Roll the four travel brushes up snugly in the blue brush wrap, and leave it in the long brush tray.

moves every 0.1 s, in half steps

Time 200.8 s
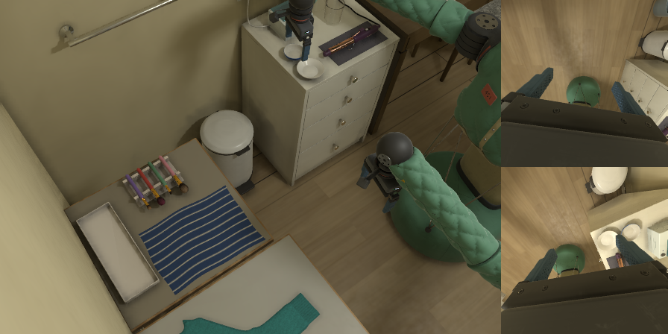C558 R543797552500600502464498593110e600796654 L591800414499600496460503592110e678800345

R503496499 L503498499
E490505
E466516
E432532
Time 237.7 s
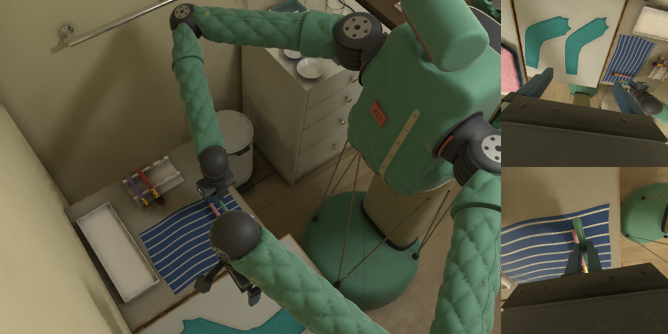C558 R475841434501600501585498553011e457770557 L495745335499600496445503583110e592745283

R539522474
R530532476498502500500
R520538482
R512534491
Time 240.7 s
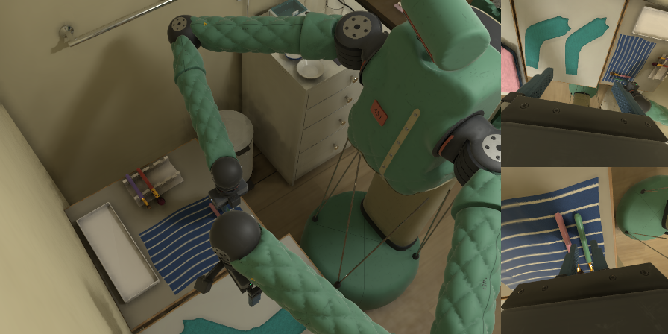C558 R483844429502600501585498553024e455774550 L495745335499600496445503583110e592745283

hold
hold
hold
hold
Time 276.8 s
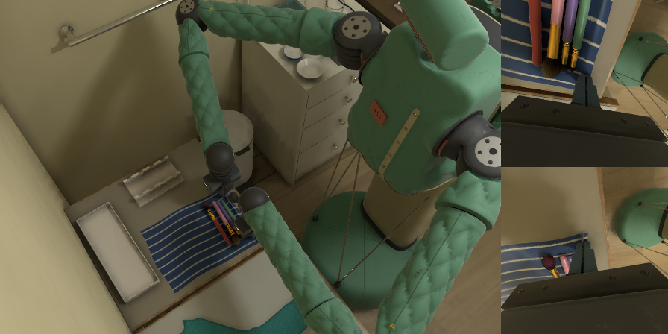C558 R478852446503600501585497553002e461771567 L501850406497600502583501556002e569784302

R498480500505500495500 L499482496503500495500
R494480499505500495500 L497482495504500493500
R493480496506500493500 L495484493504500493500
R493482494506500491500 L495484493504500491500
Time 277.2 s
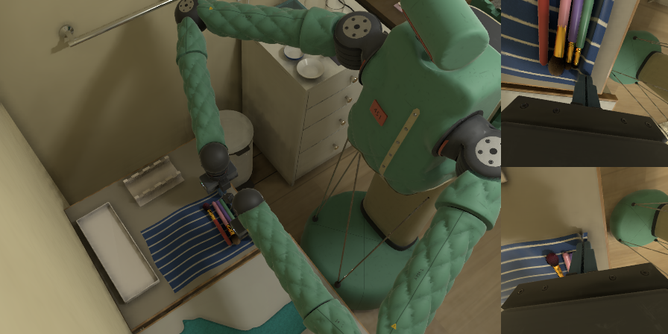C558 R476848446508600504584491553002e461769566 L499846405503600505583495556002e569783302

R493482494506500491500 L495484493504500491500
R493484496506500491500 L494484492506500491500
R493484496508500492500 L495484493506500491500
R491486496508500494500 L496486491506500491500
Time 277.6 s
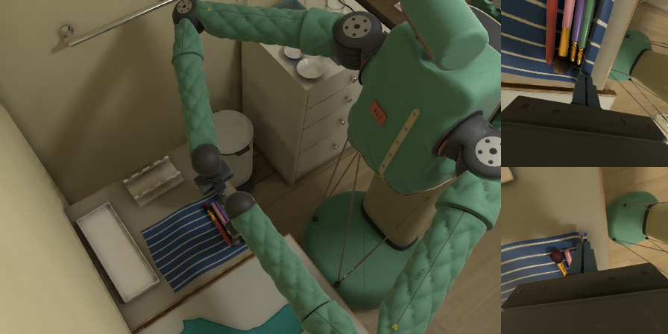C558 R475846444515598509583482552002e459769563 L497844403509599510582487555002e569782301

R489486493506500493500 L492490490504500491500
R489488493506500491500 L492492490504500491500
R489490495506500491500 L492494492504500491500
R489490495506500493500 L492494492504500491500
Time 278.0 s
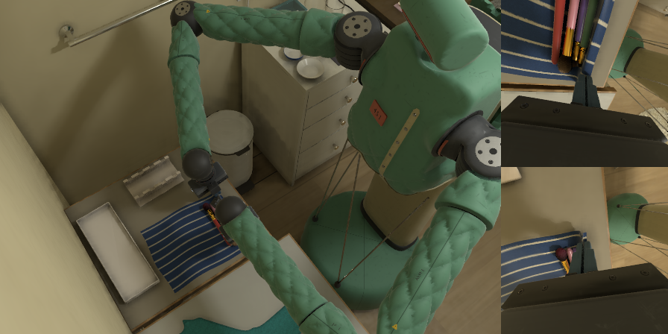C558 R472844443522597513582475551002e458768560 L495843402516598514581479555002e568782302

R487492493506500493500 L492494492504500491500
R487492493506500493500 L490494490504500491500
R489494493505500495500 L492496492504500493500
R493496496505500497500 L495496493
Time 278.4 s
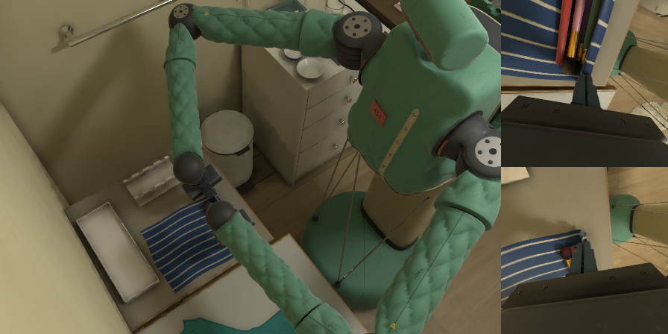C558 R469844441527595516581469550002e457768557 L492842400522596517580473554002e567782303

L501498496500500498500
R500496500 L503498497
hold
L503498497
